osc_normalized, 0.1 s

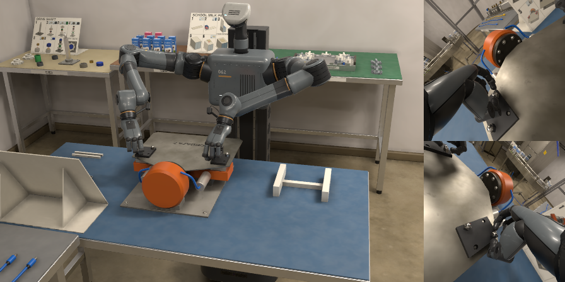R 579 -301 121, -2 -2 -100, 85 53 -3, 9, tips 17 28 108, 25 64 109, 6 43 75, -13 40 66. L 572 15 126, 1 -1 -100, -98 21 -1, 8, tips 17 -29 108, 25 -63 109, 6 -44 75, -13 -40 66. Base. Camera 2228 515 990, -87 -27 -41, -28 96 -3

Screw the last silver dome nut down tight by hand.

[-0.001, 0.004, 0.003, -0.007, 0.007, 0.246, 0.82, 0.000, 0.000, 0.000, 0.000, 0.000, 0.000, 0.000, 0.000, 0.000, 0.000, 0.000, 0.000, 0.000, 0.002, -0.002, -0.003, 0.006, 0.282, 0.83, 0.000, 0.000, 0.000, 0.000, 0.000, 0.000, 0.000, 0.000, 0.000, 0.000, 0.000, 0.000, 0.000, 0.000, 0.000]
